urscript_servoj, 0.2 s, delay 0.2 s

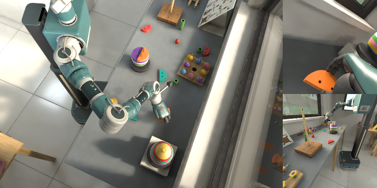R joints 90 51 -123 107 40 -80 133, 537 -286 861, 12 -2 -99, 52 -85 8, 44, tips 15 16 124, 24 75 126, 6 75 125, -10 43 56, -22 42 51. Torso joints 725. Base. Camera 384 -653 2061, 1 38 -93, 100 5 4
servoj([1.5714, 0.8937, -2.1406, 1.8664, 0.6979, -1.3966, 2.3290])
rq_move(139)
set_thumb([0.015, 0.016, 0.124])
set_index([0.024, 0.075, 0.126])
set_middle([0.006, 0.075, 0.125])
set_ring([-0.010, 0.043, 0.056])
set_little([-0.022, 0.042, 0.051])
set_torso([0.725])
set_base([0.000, 0.000, 0.0000])

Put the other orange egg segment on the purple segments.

servoj([1.5979, 0.9711, -2.1735, 2.0043, 0.5534, -1.2815, 2.1704])
rq_move(179)
set_thumb([0.016, 0.035, 0.121])
set_index([0.023, 0.066, 0.124])
set_middle([0.006, 0.066, 0.123])
set_ring([-0.010, 0.044, 0.056])
set_base([0.000, 0.000, 0.0001])
